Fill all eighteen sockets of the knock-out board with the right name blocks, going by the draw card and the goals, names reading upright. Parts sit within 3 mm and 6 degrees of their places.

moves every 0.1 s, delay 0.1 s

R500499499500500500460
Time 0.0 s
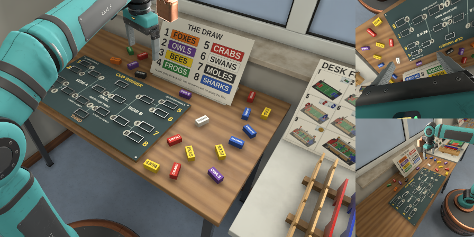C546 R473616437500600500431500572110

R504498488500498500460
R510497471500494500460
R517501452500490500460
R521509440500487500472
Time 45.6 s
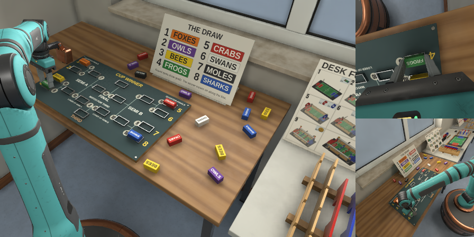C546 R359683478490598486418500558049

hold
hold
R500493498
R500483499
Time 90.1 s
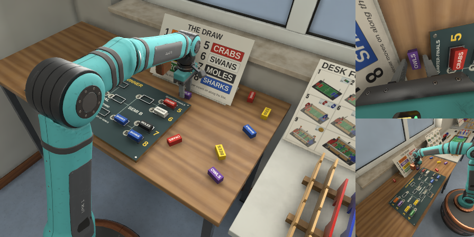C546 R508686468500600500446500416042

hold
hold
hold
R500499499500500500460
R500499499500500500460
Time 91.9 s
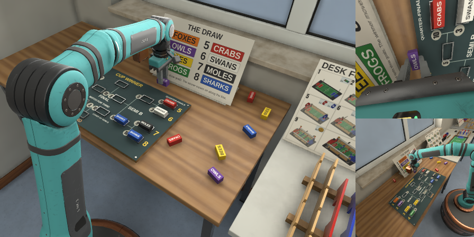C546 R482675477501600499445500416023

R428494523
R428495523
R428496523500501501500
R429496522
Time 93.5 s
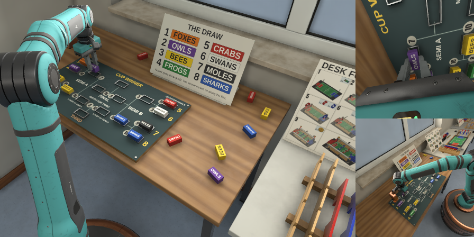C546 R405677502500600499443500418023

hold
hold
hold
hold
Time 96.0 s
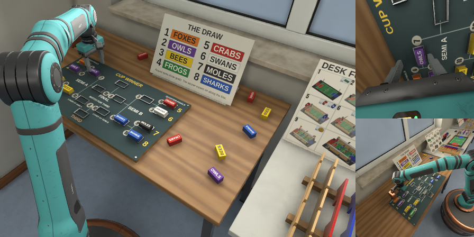C546 R410677506500600500440500420066

R559490543500510500500
R561493545500510500500
R562495546500511500500
R563497546500511500500
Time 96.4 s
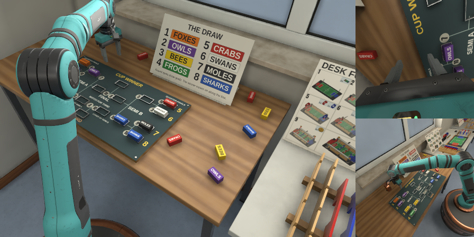C546 R427674519499600500432499427066

R562500546500511499500
R561503545501510499500
R555506540501509499500
R547508534501508499500
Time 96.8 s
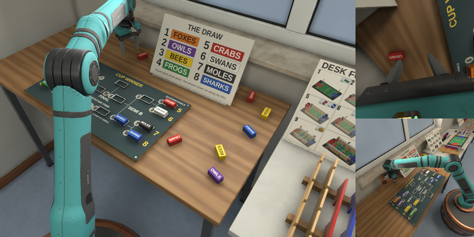C546 R446674534499600500424499435066

R532511522
R518513511
R507511503500501500500
hold
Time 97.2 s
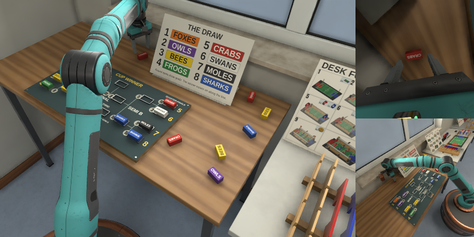C546 R456678541500600500420500439066

hold
hold
hold
hold
R500508499500501500500
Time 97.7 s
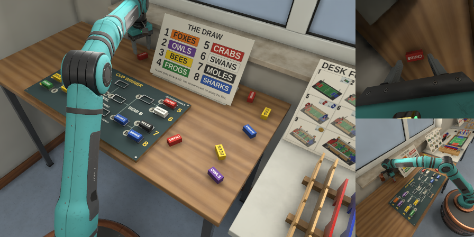C546 R456680541500600500420500440066

R500517499
R500521499
R500518499
hold
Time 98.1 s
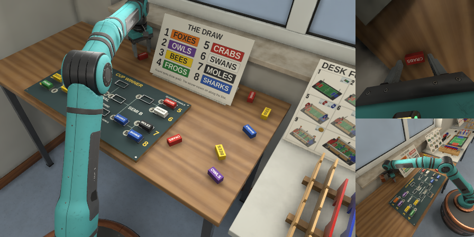C546 R456685541500600500420499440066

R500504499
hold
hold
hold
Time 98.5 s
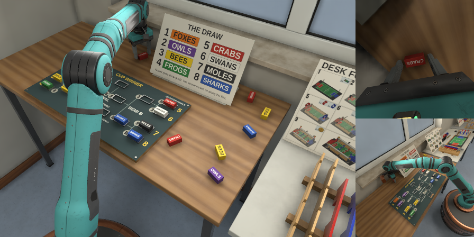C546 R456687542500600500420500440066

hold
R500498499501500500460
R500498499501500500460
R500498499500500500460
R500498499500500500490
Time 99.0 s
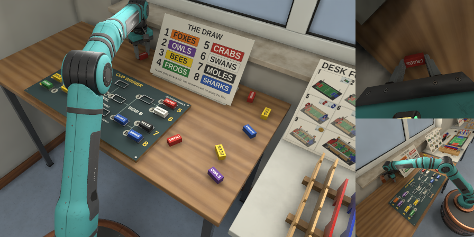C546 R456687542500600500420500440049

R500491499500500500490
R500478498500500500490
R494471491
R483474478
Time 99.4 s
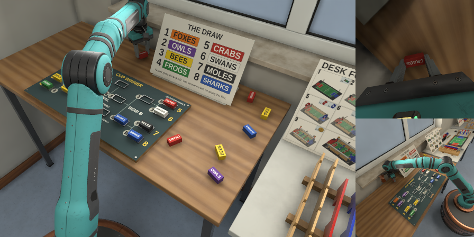C546 R456684542500600500420500440049

R479481460
R485488442
R498491429500504500500
R508493423500509500500
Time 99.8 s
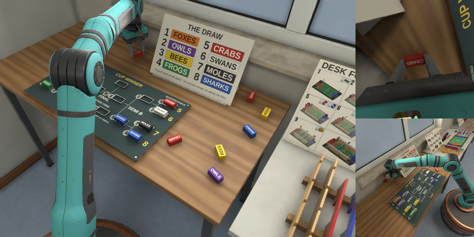C546 R451678530500600500420500440049

R514494421500519500500
R517495422500529500500
R519495422500538500500
R520495422500542500500
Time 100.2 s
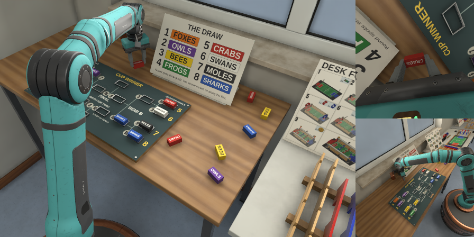C546 R455677507500600500409500458049

R521495422500544500500
R521495421499544500500
R521495421499545500500
R519495422499546500500
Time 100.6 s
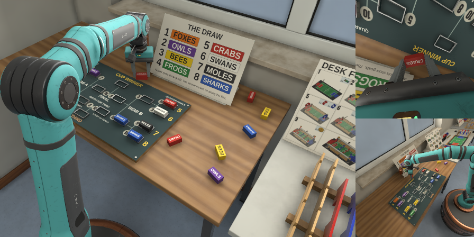C546 R462676483499600501400499503049

R517495428500544499500
R513496437500540499500
R509501453500531499500
R505509472
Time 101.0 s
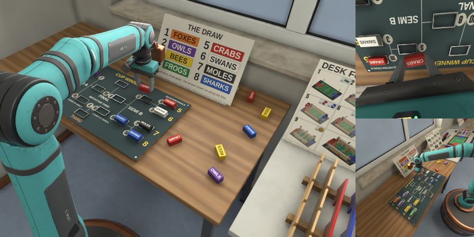C546 R467675462500600501412499547049

R502514487499509500500
R501514495
R500509498
hold
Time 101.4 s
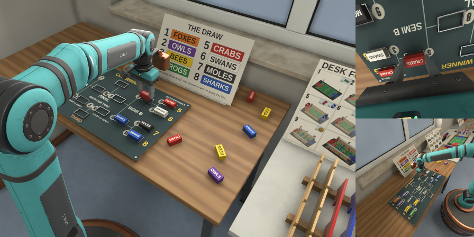C546 R468679457500600500418500558049

hold
hold
R500499499
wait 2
R500501499
R501503500
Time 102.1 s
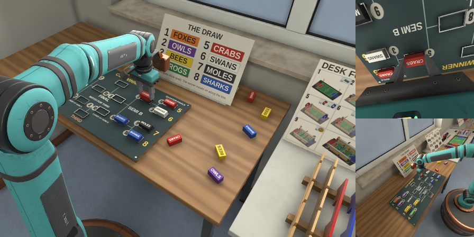C546 R468680457500600500418500558049

R501507500
R500510499
R500508499
hold
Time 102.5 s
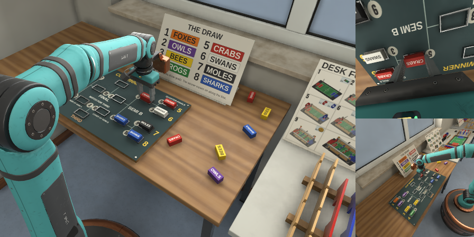C546 R468682457500600500418500557049

R500502499
hold
hold
R500500499500500500519
hold
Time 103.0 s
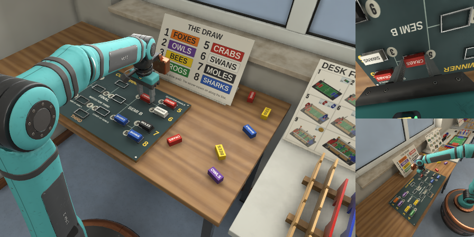C546 R468683457500600500418500558049

hold
hold
R500492498
R500482499
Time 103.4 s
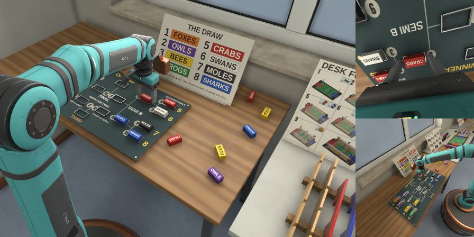C546 R468684457500600500418500558068

R509476495500497500500
R525477488500492500500
R543483480500486500500
R556487475500482500500
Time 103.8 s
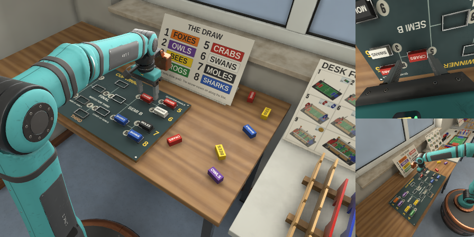C546 R472678456500600500416500554068

R563490472500480500500
R566491470500479500500
R567493469500479499500
R568495469500478499500
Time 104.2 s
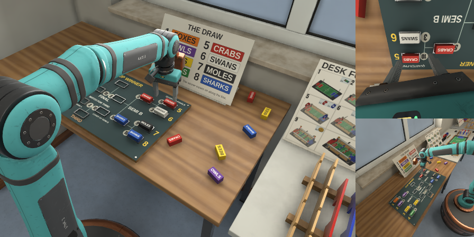C546 R491675448499600500406499535068

R568496469500478499500
R568497469500478499500
R567497469500479500500
R567497469500479499500
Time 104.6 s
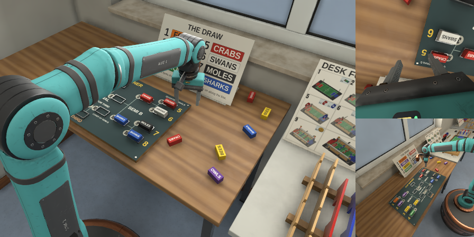C546 R512674439500600500401500513068

R567498470500478499500
R568499470500478499500
R568500470499478500500
R567501469499478500500
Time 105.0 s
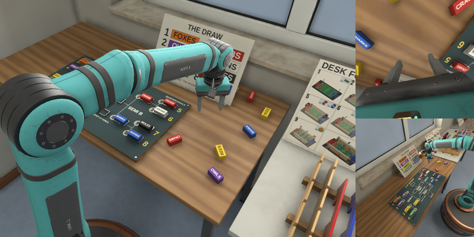C546 R533674430500600501401500489068

R567502469499479499500
R567504470500479499500
R563505472500480499500
R557506475500482499500
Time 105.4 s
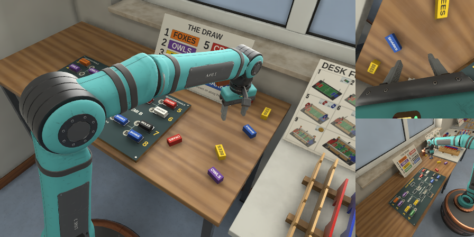C546 R553675421499600500406499467068

R543508480500486499500
R526511488
R511512494
hold
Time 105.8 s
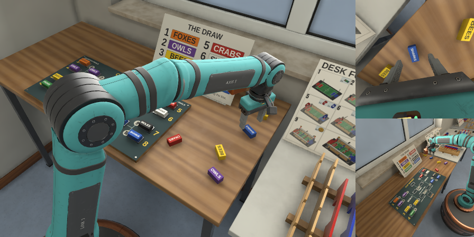C546 R566678416500600501411500454068

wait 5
R499499500
R499499501
hold
hold
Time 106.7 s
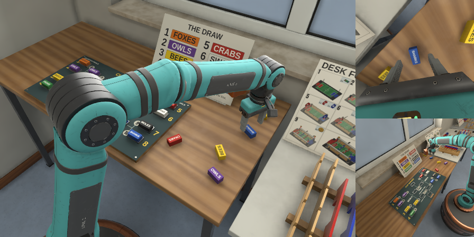C546 R567679415500600500411500453068

hold
hold
R499508500500499500474
R498517501
R499521501
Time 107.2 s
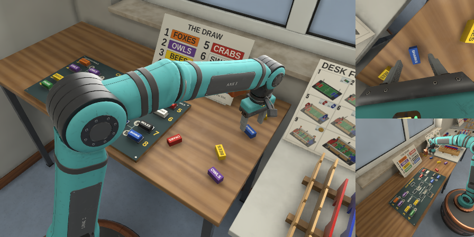C546 R567680416500600500412500453068

R499518501
R499511500
hold
hold
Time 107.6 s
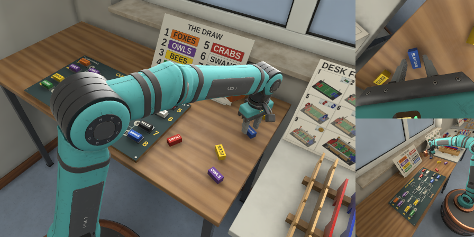C546 R567686416500600500412500453042

hold
hold
R499499500500500500460
R499499500500500500460
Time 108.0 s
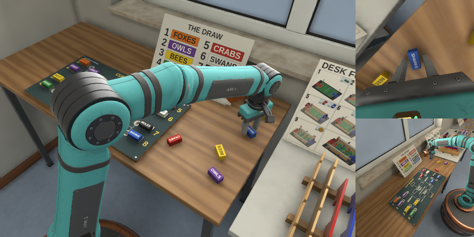C546 R567687416500600500412500453040

R499499500500500500471
hold
R499496499
R499485499
R496473500500502500500
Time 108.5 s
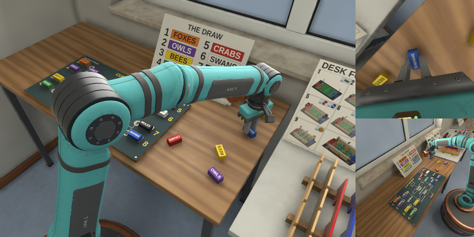C546 R567686416500600500412500453023

R481471506500511500500
R463476512500522500500
R445482518500532500500
R434486522500538500500
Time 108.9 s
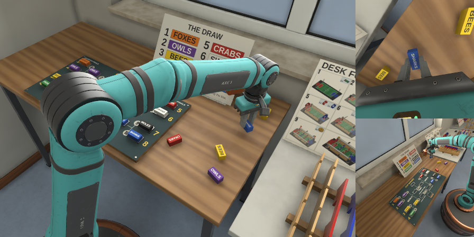C546 R561679418500600500407500464023

R429489523500542500500
R428491523500543500500
R428492523500544500500
R427493523501544500500
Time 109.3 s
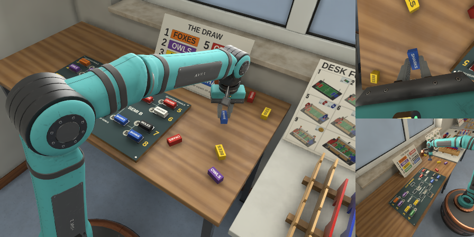C546 R540676425500600500400500507023

R427494524501544500500
R427495523501543500500
R427496523501543501500
R428496523501543501500
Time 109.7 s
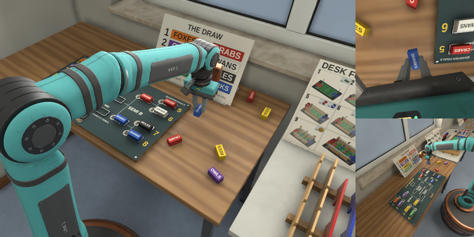C546 R518674432501600500414501551023

R427496523501544501500
R427496523500544501500
R427496523500544501500
R428497523500544501500
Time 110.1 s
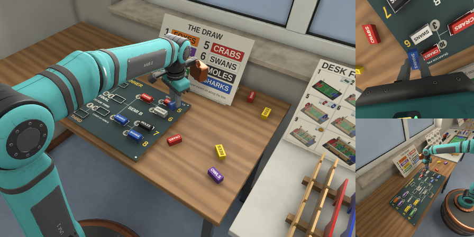C546 R495673439501600500446500584023

R428497523500544500500
R428498523500544500500
R427499524500543500500
R427500524501543501500
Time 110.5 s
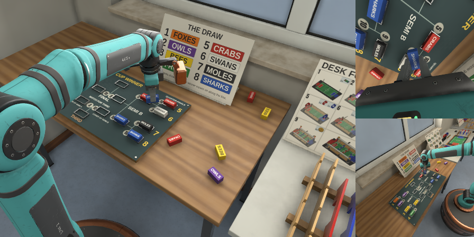C546 R473673446501600500490500600023

R427501523501543501500
R429502523501543501500
R435503520500539501500
R445505518500534501500
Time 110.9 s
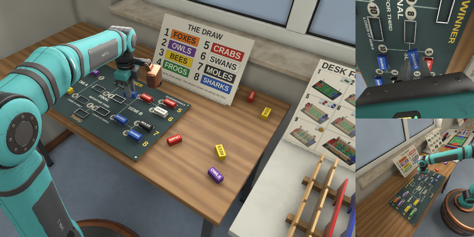C546 R451674454501600500535500594023

R463510512500523501500
R480515506
R493516502
R498513500
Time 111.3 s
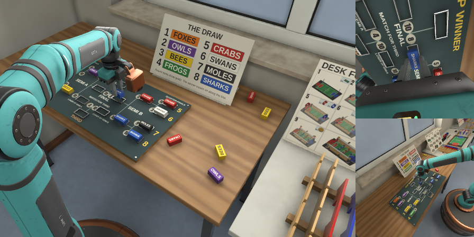C546 R440677457500600500557500582023

hold
hold
hold
hold
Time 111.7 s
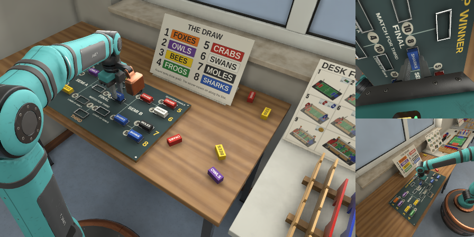C546 R439680458500600500558500582023

hold
R500499499
R500499498
R501499498
hold
R501499498
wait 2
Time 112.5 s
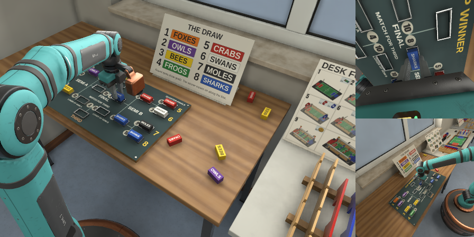C546 R440680457500600500558500582023

R500500498
R500502498
R500507498
R500510498
R500509499
